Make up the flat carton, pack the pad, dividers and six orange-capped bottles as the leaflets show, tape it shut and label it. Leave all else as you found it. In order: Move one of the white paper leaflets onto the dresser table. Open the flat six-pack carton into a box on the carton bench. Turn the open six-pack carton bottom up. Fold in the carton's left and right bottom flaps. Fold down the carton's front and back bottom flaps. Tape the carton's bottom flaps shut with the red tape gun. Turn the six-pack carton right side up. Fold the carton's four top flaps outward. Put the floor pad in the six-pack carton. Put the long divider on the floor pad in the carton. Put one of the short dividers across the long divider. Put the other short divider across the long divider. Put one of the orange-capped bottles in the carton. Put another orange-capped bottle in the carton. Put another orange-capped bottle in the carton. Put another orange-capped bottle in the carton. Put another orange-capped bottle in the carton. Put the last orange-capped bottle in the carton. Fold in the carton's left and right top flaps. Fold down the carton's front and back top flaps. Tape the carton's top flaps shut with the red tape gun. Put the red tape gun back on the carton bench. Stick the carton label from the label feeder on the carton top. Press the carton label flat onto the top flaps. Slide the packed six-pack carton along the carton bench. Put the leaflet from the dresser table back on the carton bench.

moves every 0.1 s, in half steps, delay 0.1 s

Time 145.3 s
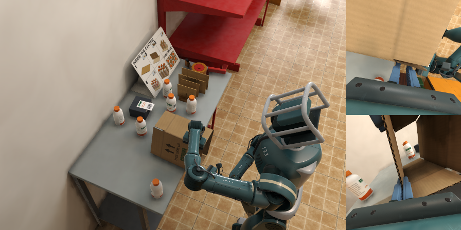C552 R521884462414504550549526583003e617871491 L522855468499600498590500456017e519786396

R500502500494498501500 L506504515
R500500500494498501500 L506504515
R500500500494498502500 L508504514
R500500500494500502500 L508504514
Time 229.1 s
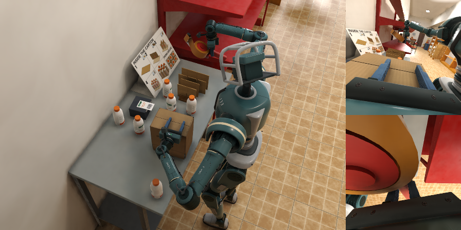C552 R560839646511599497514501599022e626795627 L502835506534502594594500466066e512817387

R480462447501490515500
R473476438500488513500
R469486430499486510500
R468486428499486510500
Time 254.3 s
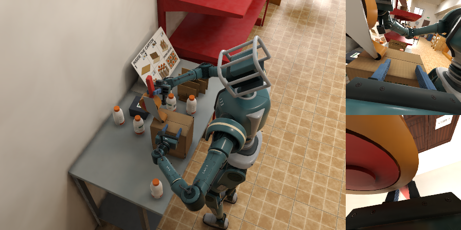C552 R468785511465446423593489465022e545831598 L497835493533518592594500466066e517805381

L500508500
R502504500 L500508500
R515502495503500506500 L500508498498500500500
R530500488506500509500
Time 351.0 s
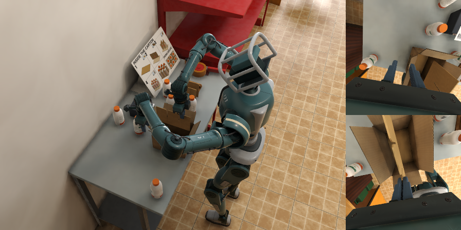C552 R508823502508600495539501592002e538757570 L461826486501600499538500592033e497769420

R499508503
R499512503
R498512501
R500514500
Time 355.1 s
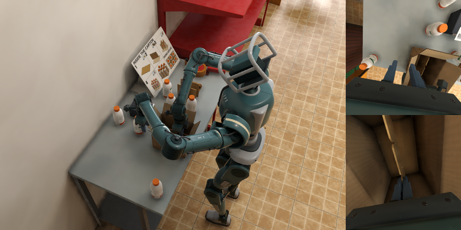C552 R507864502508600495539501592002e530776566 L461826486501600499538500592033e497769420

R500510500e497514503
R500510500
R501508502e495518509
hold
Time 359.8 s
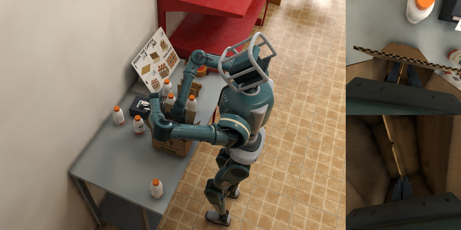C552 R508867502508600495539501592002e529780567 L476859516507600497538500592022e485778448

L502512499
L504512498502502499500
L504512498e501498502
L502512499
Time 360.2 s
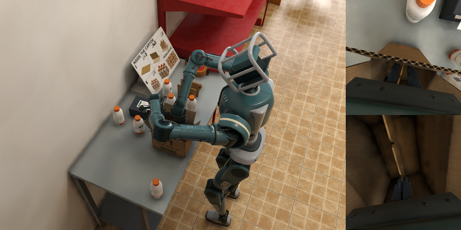C552 R508867502508600496539501592002e529780567 L476862516507600497539500592022e485779448

L503510501
L502512499
L501512497
L502512499
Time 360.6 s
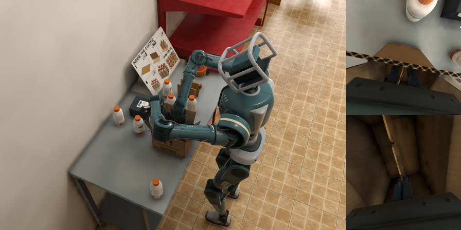C552 R508867502508600495539501592002e529780567 L477864516507600497539500592022e485779449

L502512499
L503512501
L503512501
L500512500
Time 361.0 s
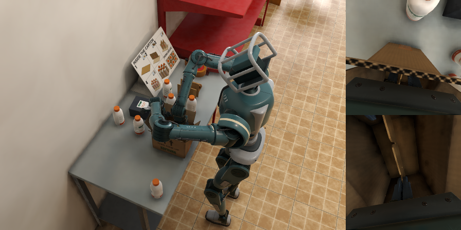C552 R508867502508600496539501592002e529780567 L477867516508600497539500592022e484781449

L500510500
hold
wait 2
L500500500500500500478
hold
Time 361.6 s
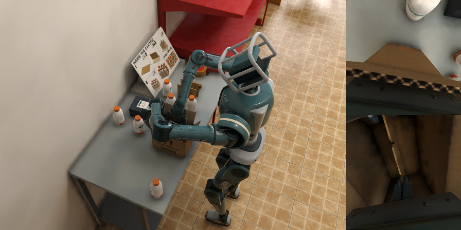C552 R508867502508600495539501592002e529780567 L477868516507600497539500592022e484782450

hold
hold
hold
hold
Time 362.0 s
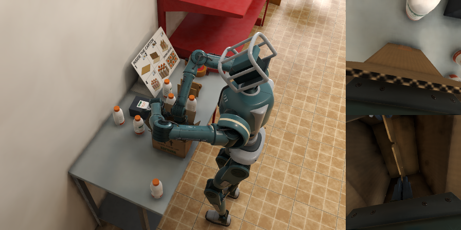C552 R508867502508600496538501592002e529780567 L477868516507600497539500592002e484782450

hold
hold
R500500500500500500515
hold
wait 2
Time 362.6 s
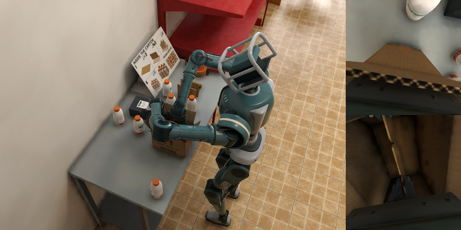C552 R508867502508600496538501592017e529780567 L477868516507600497539500592002e484782450

R500496500500500500503
R500492500
R500490500
hold
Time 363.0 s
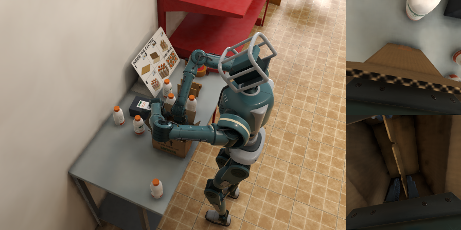C552 R508867502508600496538501592020e529780567 L477868516507600497539500592002e484782450

hold
hold
R500474500500500500504
R497448499
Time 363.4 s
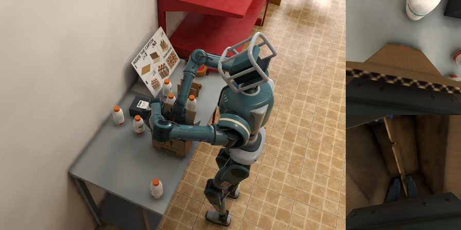C552 R508866502508600496538501592020e529778567 L477868516507600497539500592002e484782450

R499434498
R503434501
R507430510e516456517
R508424518
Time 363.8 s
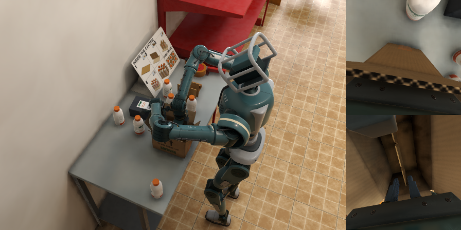C552 R508852502508600496538501592024e532771570 L477868516507600497539500592002e484782450

R511422521500500500503
R511426526
R511452547500500500495
R511484571502502499500e526482563
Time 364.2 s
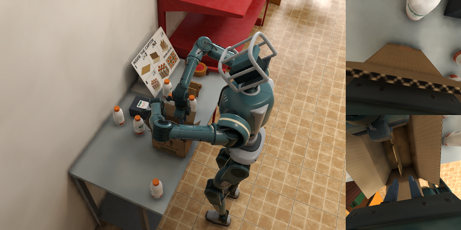C552 R510836508508600495538501592027e536763578 L477868516507600497539500592002e484781450

R509498587
R509500587
R510500591
R514500590502502499500e540496570
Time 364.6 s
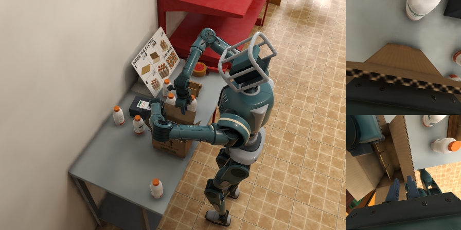C552 R512835526508600496539501592022e543762594 L477868516507600497539500592002e484781450

R513500588
R512498586
R511498589
R510502591502502499500e550504557
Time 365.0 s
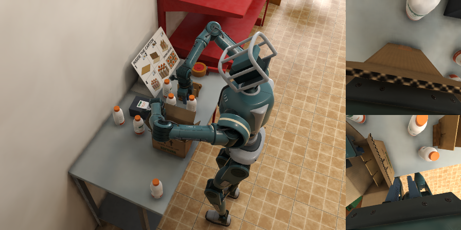C552 R515835544508600496540501592022e553763608 L477868516507600497539500592002e484781450

R508514590
R503524590
R501532591
R500532593
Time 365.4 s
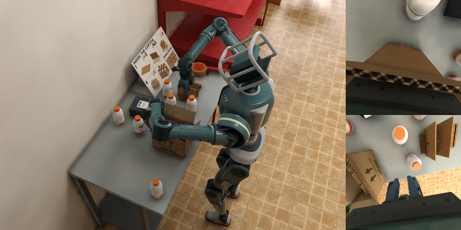C552 R516838563508600496541500591022e563767620 L477868516507600497539500592002e484781450

R502534592e543524536
R500536593
R500534591
R501534584
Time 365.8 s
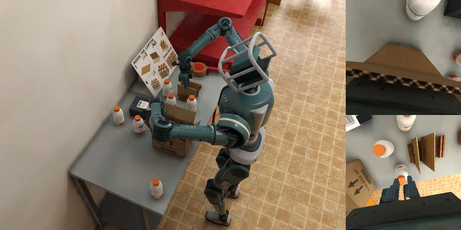C552 R516846583508600496541500591022e572773627 L477868516507600497539500592002e484782450

R502538560
R501544532
R499546518e494514502
R500542515
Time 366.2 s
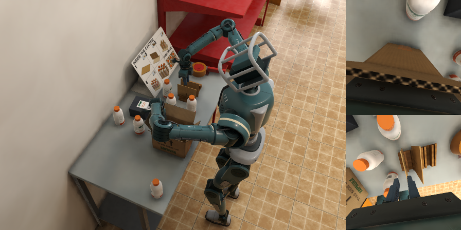C552 R516854594508600497541500591022e574778630 L477868516507600497539500592002e484781450

R499526509
hold
hold
hold
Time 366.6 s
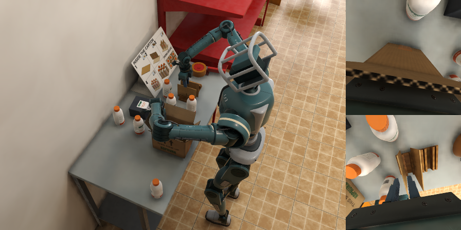C552 R516859596508600497541500591022e574779630 L477868516507600497539500592002e484781450

hold
R501514497499500498503
R501530497499500498497
R504540498
R504536498
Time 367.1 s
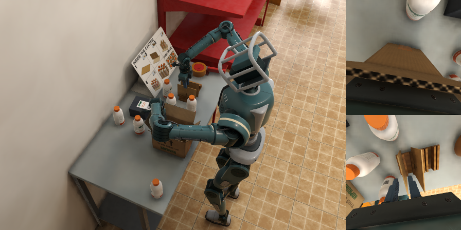C552 R516863596509600496541500591020e573781630 L477868516507600497539500592002e484781450

R502524499
hold
hold
hold
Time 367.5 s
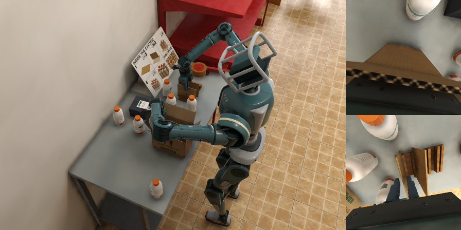C552 R516867596509600496541500591019e572783630 L477868516507600497539500592002e484781450

hold
hold
R500500500500500500481
hold
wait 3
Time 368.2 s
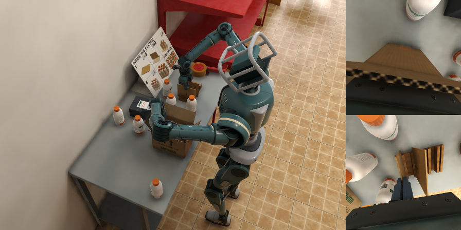C552 R516867596509600497541499591002e572783630 L477868516507600497539500592002e484781450

R499500498500500500500
hold
hold
hold
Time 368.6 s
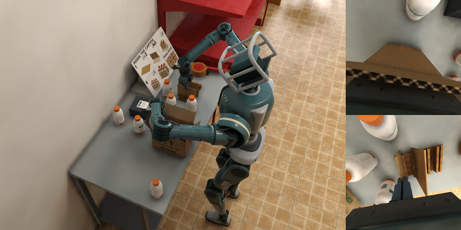C552 R516867596509600498541498591002e572783630 L477868516507600497539500592002e484781450

R499486498
R499474498
R498466496
R498468496
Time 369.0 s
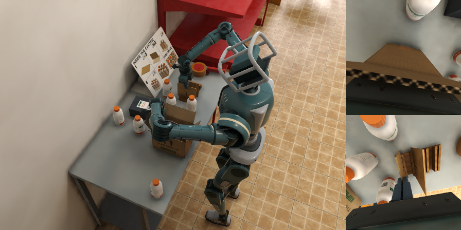C552 R516863596509600498541498591002e573781630 L477868516507600497539500592002e484781450

R499468498
R499470498e508482499
R502482499
hold
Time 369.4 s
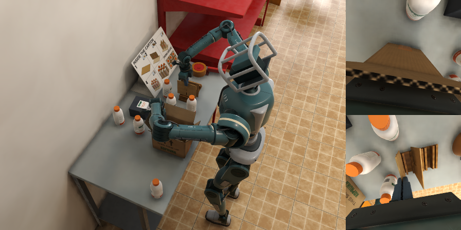C552 R516857595508600497541499591002e574778630 L477868516507600497539500592002e484782450

hold
hold
R501468502500492500500
R500434500498484501500
R501420497498482501500
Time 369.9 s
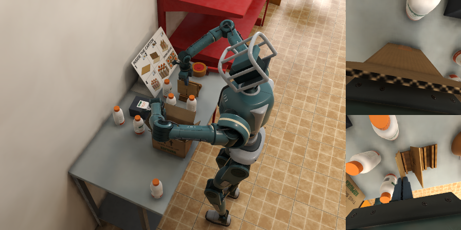C552 R516852595509600497537500593002e576776630 L477868516508600497539500592002e484781450

R500424496499482498500
R498424496499482498500e508468492
R496426491497480499500
R496442471498474501500
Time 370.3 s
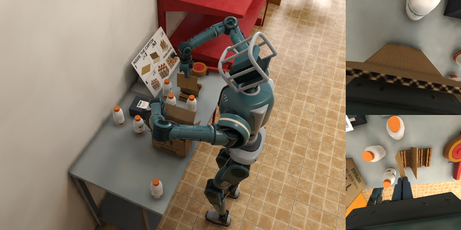C552 R517836594509600497525501597002e578770629 L477868516507600497539500592002e484781450

R499460451500468500500
R501466441500464500500
R500466439500464500500
R501466441500466500500e474474474
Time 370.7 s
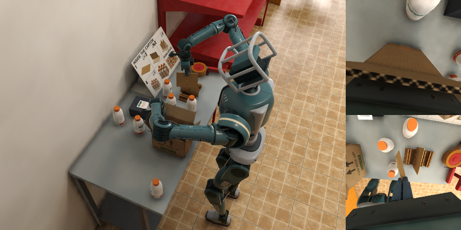C552 R516827584509600499501501600002e573766625 L477868516508600497539500592002e484781450

R499466442500466500500
R498464438498464501500
R498466438500464500500
R498466440500464500500
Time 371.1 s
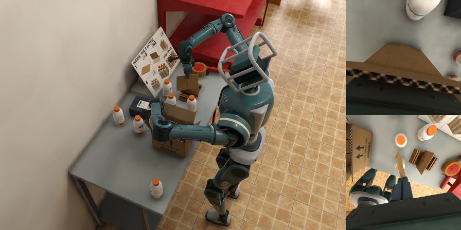C552 R517820573509600501478501598002e569762621 L477868516507600497539500592002e484781450

R500466439500464500500
R498468440499466498500e472478464
R497470436499466498500
R491480428498466501500
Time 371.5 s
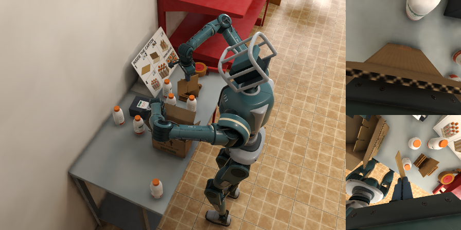C552 R516812559509599504451501587002e561757611 L477868516507600497539500592002e484782450

R485490419498466501500
R480498413500466500500e449490437
R480500413500468500500
R480498413498468501500
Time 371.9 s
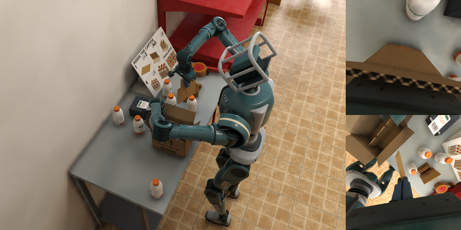C552 R513810542508599506431501572002e550755599 L477868516507600497539500592002e484781450

R480498413498468501500
R479498415500468500500e464500424
R479496413500468500500
R478496412499466503500
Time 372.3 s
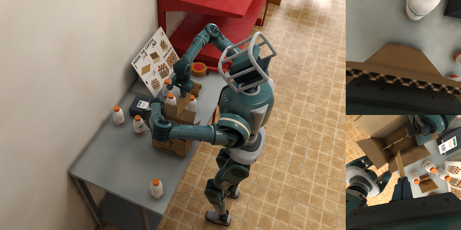C552 R510810526507599507418502557002e544756587 L477868516507600497539500592002e484781450

R478502416498470501500
R477512430498480501500e479512429
R475526446
R483542470
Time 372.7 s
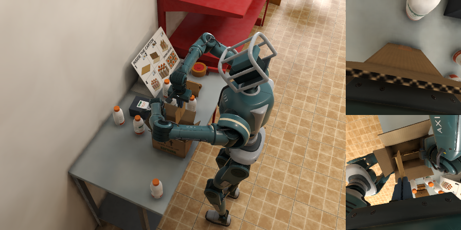C552 R505811507505600508407502538002e537759568 L477868516507600497539500592002e484782450

R493552490 L500500500
R498556501
R501554502
R500532500
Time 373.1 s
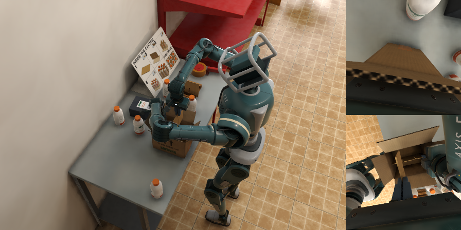C552 R503822505505600508408502538002e534764567 L477868516507600497539500592002e484782450

R500512500
hold
hold
hold
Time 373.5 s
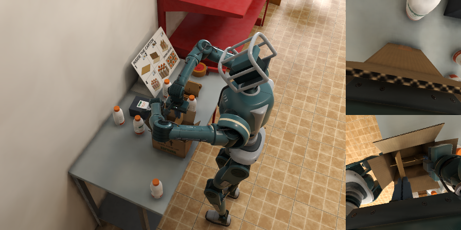C552 R503825505505600508408502538002e534765567 L477868516507600497539500592002e484782450

R500504500e501494497
R501508502
R501510502
R501512502
R500512500
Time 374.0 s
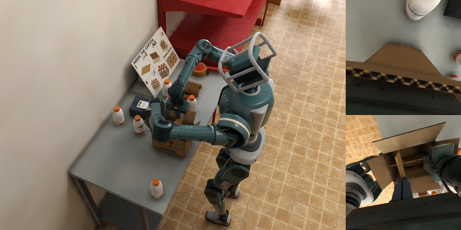C552 R503826505505600508408502538002e534765567 L477868516507600497539500592002e484782450

R500512500
R500512500
R501512502
R501510502
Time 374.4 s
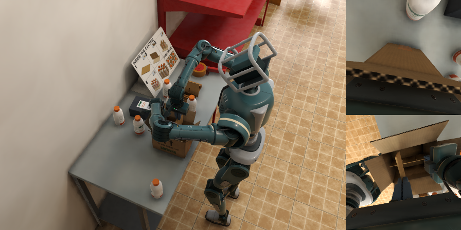C552 R503829505505600508408502538002e533766568 L477868516507600497539500592002e484782450

R500512500
R500512500
R500512500
R500512500
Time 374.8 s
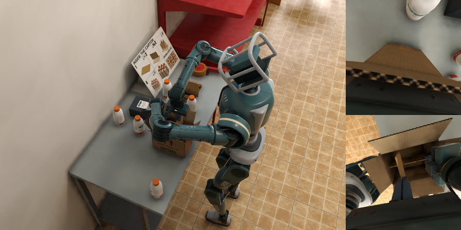C552 R503832505505600508408502538002e533767568 L477868516507600497539500592002e484782450

R500512500
R500512500
R500512500
R502512499
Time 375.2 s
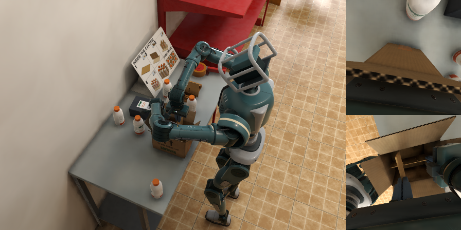C552 R503834505505600508408502538002e532768568 L477868516507600497539500592002e484782450

R502512499
R500512500
R498512501
R500512500
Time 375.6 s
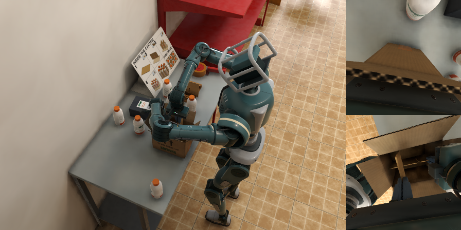C552 R503837505505600508408502538002e532770568 L477868516507600497539500592002e484782450

R500512500
R500512500
R500512500502502499500
R501512502e500496496
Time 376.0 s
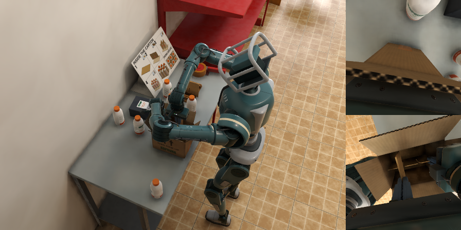C552 R503839505505600508408502538002e531771568 L477868516507600497539500592002e484782450

hold
hold
hold
R500500500
